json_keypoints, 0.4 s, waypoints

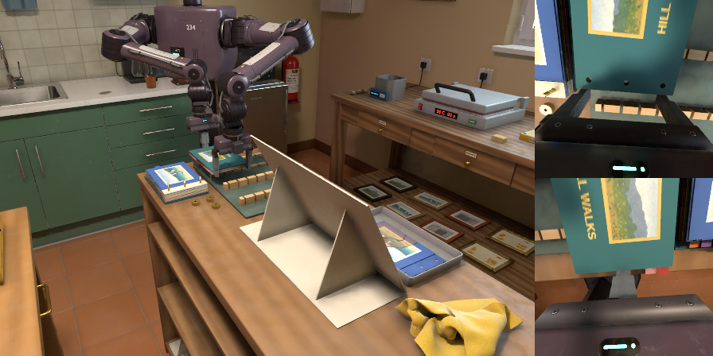R 301 149 56, 7 8 -99, 77 -64 1, 0. L 449 326 58, -7 -8 -99, -77 64 0, 106. Base. Camera 1550 837 603, -85 -30 -43, -33 94 0
{"right": {"points": [291.6, 139.1, 175.7, 292.9, 155.4, 56.4, 308.3, 142.6, 56.5]}, "left": {"points": [457.5, 336.1, 177.1, 400.6, 366.3, 57.9, 497.4, 286.2, 57.7]}, "base": [0.0, 0.0, 0.000]}

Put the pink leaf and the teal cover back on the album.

{"right": {"points": [307.4, 134.9, 218.2, 310.6, 154.0, 99.3, 326.1, 141.3, 99.4]}, "left": {"points": [466.6, 325.8, 216.6, 407.6, 352.5, 97.7, 504.7, 272.7, 98.0]}, "base": [-0.2, 0.4, 0.000]}
